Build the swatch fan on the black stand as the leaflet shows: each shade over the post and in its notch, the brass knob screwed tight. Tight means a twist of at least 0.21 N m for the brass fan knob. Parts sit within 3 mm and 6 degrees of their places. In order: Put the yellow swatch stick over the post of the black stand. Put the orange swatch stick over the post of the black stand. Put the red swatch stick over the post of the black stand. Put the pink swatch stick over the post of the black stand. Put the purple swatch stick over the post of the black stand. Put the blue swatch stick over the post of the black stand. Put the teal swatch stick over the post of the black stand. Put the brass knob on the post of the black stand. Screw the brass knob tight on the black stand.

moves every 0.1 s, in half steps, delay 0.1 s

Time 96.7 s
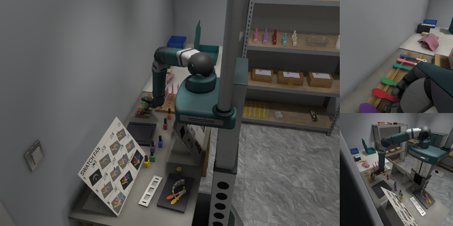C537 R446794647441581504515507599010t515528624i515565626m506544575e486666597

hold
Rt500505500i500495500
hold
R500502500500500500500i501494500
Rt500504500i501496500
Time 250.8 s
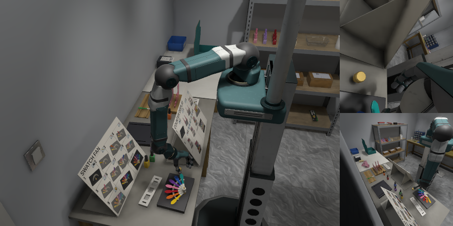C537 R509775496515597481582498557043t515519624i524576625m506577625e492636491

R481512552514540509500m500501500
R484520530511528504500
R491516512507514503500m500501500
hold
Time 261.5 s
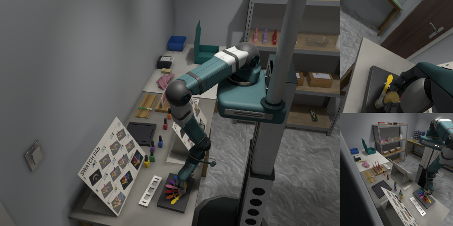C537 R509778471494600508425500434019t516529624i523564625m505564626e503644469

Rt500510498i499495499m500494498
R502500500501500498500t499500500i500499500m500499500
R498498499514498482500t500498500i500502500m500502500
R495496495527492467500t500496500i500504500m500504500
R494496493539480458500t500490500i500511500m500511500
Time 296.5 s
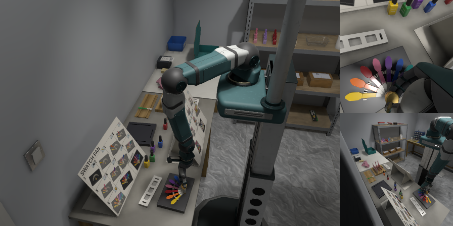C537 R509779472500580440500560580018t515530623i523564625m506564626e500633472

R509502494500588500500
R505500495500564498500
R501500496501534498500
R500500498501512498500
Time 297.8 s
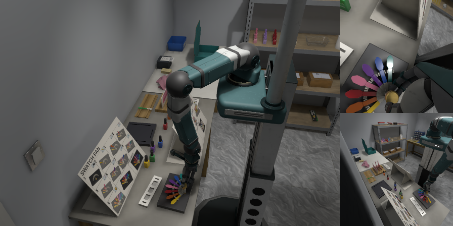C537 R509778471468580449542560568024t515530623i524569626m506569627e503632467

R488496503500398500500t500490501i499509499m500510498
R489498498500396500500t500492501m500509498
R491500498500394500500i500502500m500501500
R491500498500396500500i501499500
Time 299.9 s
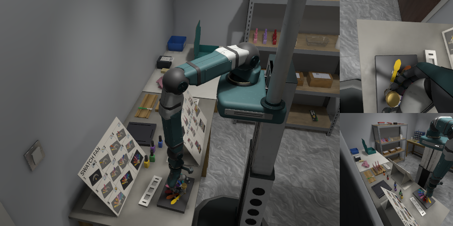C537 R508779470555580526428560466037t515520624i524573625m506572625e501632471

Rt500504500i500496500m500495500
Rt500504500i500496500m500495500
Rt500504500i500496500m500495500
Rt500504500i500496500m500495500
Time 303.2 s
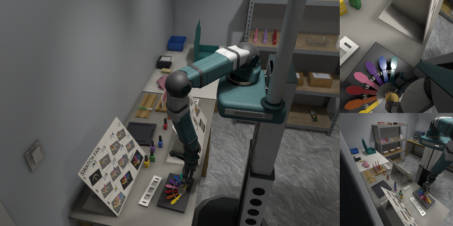C537 R509779471468579448541561568016t515533623i524564625m505563626e503633467

Rt503521493i497485495
R500504498501500498500
hold
hold
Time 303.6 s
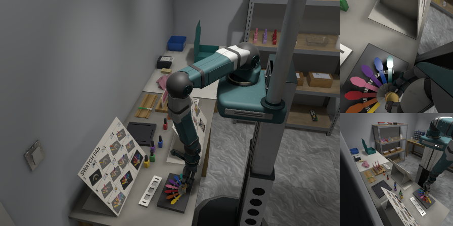C537 R510779471464579451546561564016t515532623i524564626m505564626e504633466

R500502498t502511497i499492498m500492497
R498498499501496498500t500501500i501500500m500499500
R496492499501478498500t500498500i500502500m500502500
R492486500501454498500t500495500i499503499m500503499
R490486502502424500500t500488501i499508499m500509499
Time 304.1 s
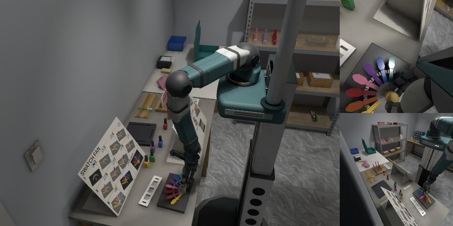C537 R509778471470580447539561569021t515532623i525569627m505568627e504632467

R488490503500404500500t500486501i499510498m501511497
R488496501500394500500i499508499m501509498
R491500498500394500500i500504500m501504499
R493500496500392500500i500499500m500499500
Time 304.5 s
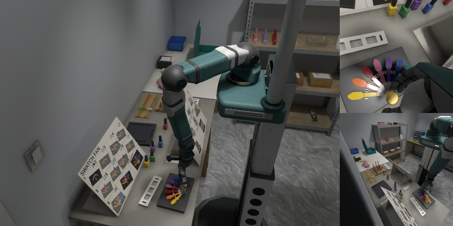C537 R509776471511580441484560578046t515518624i523579625m506580625e500630473

R492500494500392500500
R494500493500394500500
R494500491500392500500
R498500490500392500500
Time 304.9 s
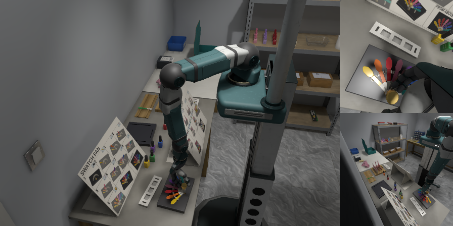C537 R509776471550580467433560544046t515517624i523578625m506578625e498629475

R498500490500392500500
R500500492500394500500
R504500491500394500500
R504500491500392500500
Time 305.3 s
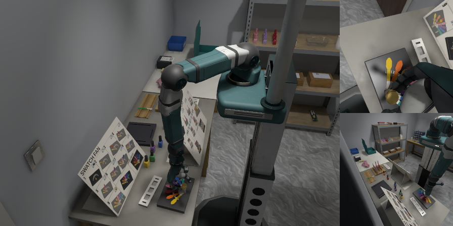C537 R509777470559580513422560483046t515517624i523578625m506578625e500629473

R506500492500392500500
R507500494500394500500
R509498496500394500500
R510498498500394500500
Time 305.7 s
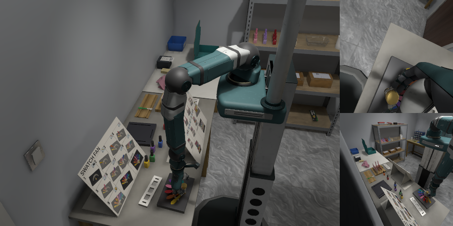C537 R509777470532580551458560432046t515517624i523578625m506578625e503629467

R510500500500392500500
R509500502500392500500
R509500504500392500500
R510504506502394500500
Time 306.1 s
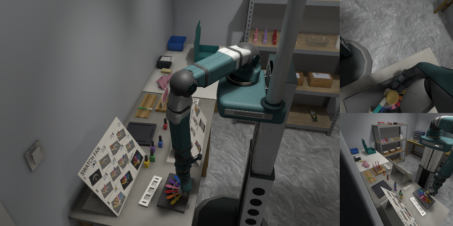C537 R509776470485580558520560423046t515517624i523578625m506578625e507629462

R508510506502398500500
R506512507500414500500
R503512505500438500500
R501508504500468500500
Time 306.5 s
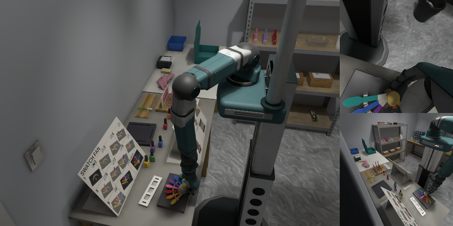C537 R509778471451580536564560453046t515517624i523578625m506578625e510631459

R500502500500490500500
hold
hold
Rt500505500i501496500m500496500
hold
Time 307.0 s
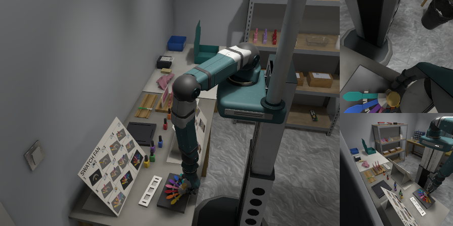C537 R509779471449580531569560459046t515517624i523578625m506578625e510632459

Ri500496500m500496500
Rt500503500i500496500m500496500
Rt500503500i500496500m500496500
Rt500503500i500496500m500496500
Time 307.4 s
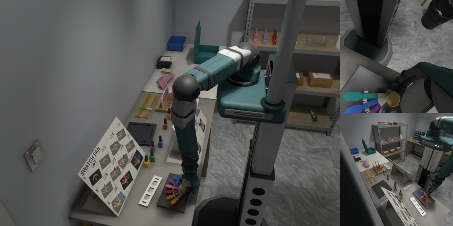C537 R509779471449580531568560459036t515521624i524573625m506573625e510632459

Rt500503500i500496500m500496500
Rt500503500i500496500m500496500
Rt500503500i500496500m500496500
Rt500499500i500496500m500496500
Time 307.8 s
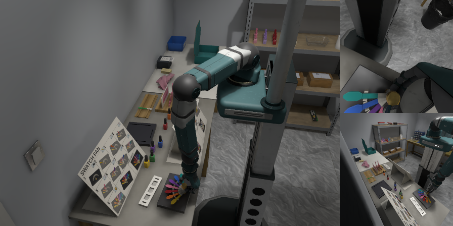C537 R509779471449580531568560459027t515525624i524568625m506568625e510632459

Ri500496500m500501500
Rt500502500i499500500m500499500
Rt501512497i499496498m500495498
Rt502522493i498491497m500490496
Rt502527490i498487496m500486494
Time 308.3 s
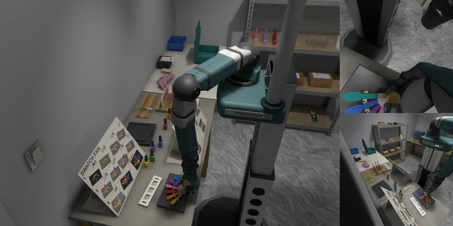C537 R509779471449580531568560459021t516529623i524565625m506567625e510632459

Rt502525491
Rt502525491i499487496m499485494
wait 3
R500500500500502500500
R500502498500520500500
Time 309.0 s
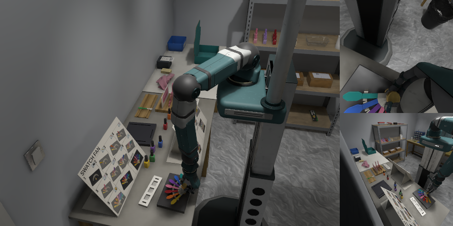C537 R509779471449580531568560459018t516531623i524564625m505565625e510632459

R497502497500538500500
R497500497502548500500
R497500497502550500500
R497502497500550500500
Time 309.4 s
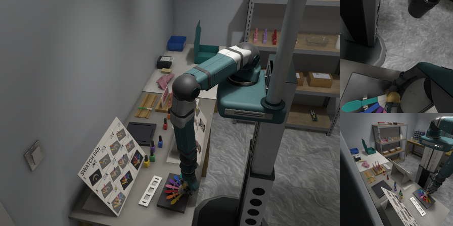C537 R509779470459580544554560441018t515530623i525563625m505565624e510632459

R495502497500550500500
R495500497500550500500
R496502499500548500500
R496502499500550500500
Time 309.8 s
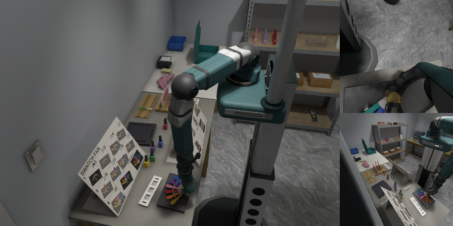C537 R509779470478580556530560426018t514530623i525563625m505565624e509632460

R496500499500550500500
R496502499500550500500t505526490m501488495
R494502499500550500500
R496502501500550500500
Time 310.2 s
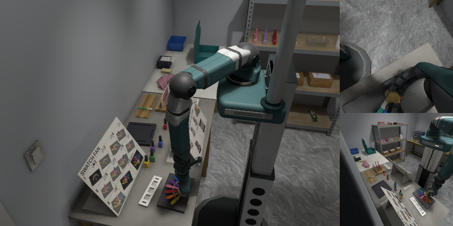C537 R509779470500580560501560420018t513530623i525563625m506565624e507632462

R496502501500548500500
R497502503500548500500t508526490i497488495
R497502503500550500500
R497502503500552500500
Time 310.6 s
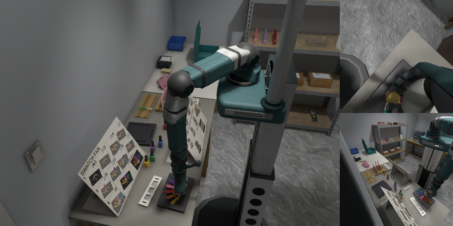C537 R509779470521580557473560425019t512530623i525563625m507566624e505632465

R497502503500550500500
R497502505500550500500t511526490i497487495
R497502505500546500500
R499502504500530500500
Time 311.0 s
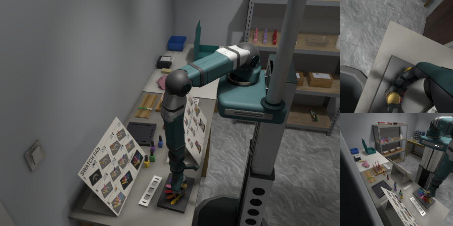C537 R509779470539580546448561440018t510531623i525563625m507566624e503632467

Rt514526490m498486495
hold
hold
R501502504499522502500
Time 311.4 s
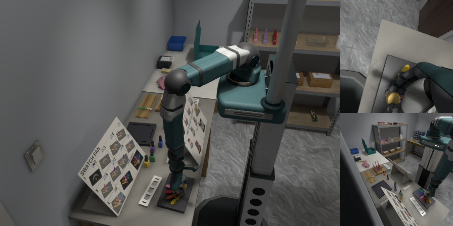C537 R509779470543579542443561444018t510531623i524563625m506566624e502632468

R499502504499544502500t515526490
R497502507500552500500
R499502506500550500500
R501502504500534500500t516525490i496485495
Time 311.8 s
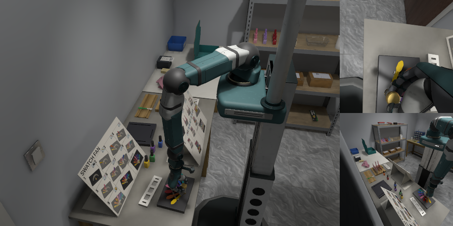C537 R509779470554579528430561463017t511532623i525564625m506565625e501632470

hold
hold
Rt512519494i498488496m500490496
Rt504506499i500496499m500496499
Rt499499500i501501500m500501500
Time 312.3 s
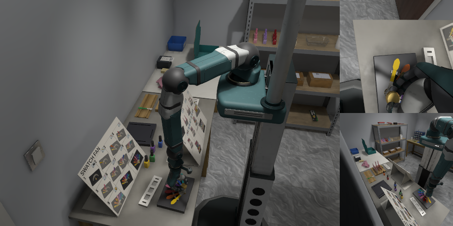C537 R509779470557579523427561470017t512532623i523564625m506565625e500632471

Rt500497500i500503500m500503500
R502504501499500502500t501495500i500505500m500505500
Rt503486501i500513500m500513500
R500500500t504485501i500510500m500509500
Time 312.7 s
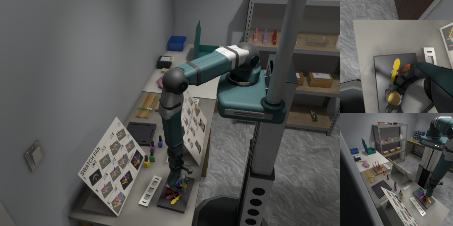C537 R509779470556580523426560470027t512527623i524569626m506570625e501632471

Rt503490501
Rt501497501
Rt500501500
hold
Rt500501500
hold
R500498500
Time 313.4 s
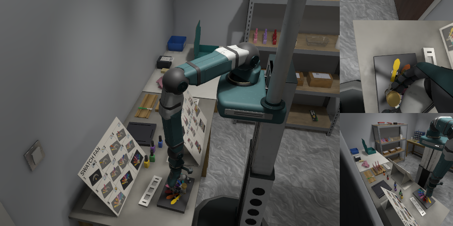C537 R509779470556580523426560470046t515516624i523577626m506577625e501632471

R500494500500496500500
R502488500500482500500
R503484497500462500500
R505488495500436500500
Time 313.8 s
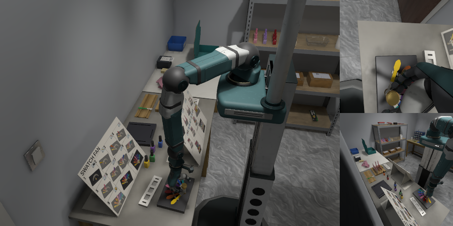C537 R509778470553580528429560463046t515516624i523577626m506577625e501630471

R505496495500418500500
R505500495500410500500
R507502496500410500500
R508504498500410500500
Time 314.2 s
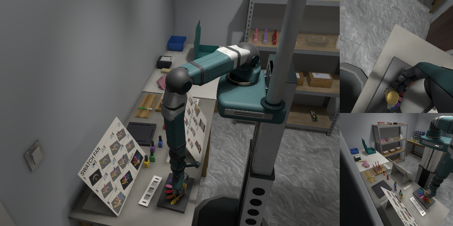C537 R509777470528580553463560429046t515516624i523577626m506577625e504629467

R508508500500412500500
R506512501502426500500
R504514501502448500500
R502510501500472500500
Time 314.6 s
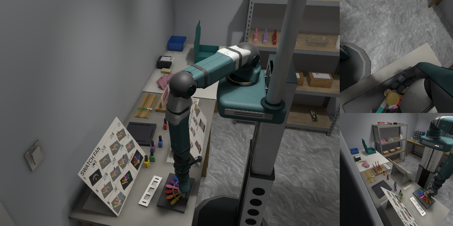C537 R509779470494580560508560421046t515516624i523577626m506577625e507631462

hold
hold
Rt500505500i500495500m500495500
hold
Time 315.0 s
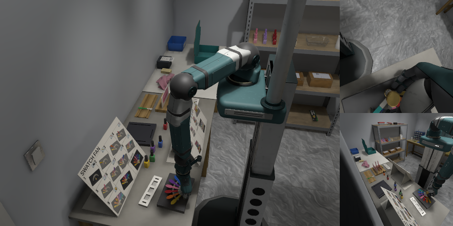C537 R509780470489580559514560421046t515516624i523577626m506577625e507632462

Ri500494500m501495500
Rt500504500i500494500m501495500
Rt500504500i500494500m500495500
Rt500504500i500494500m500495500
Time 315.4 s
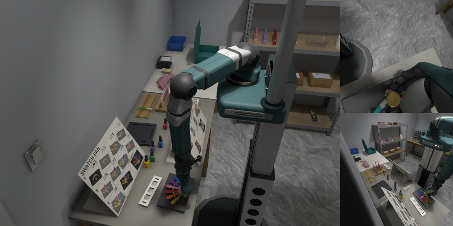C537 R509779470489580559514560421032t515522624i523569626m507570625e507632462

Rt500504500i500494500m500495500
Rt500504500i500494500m500495500
Rt500504500i500494500m499500500
Rt500505500i500499499
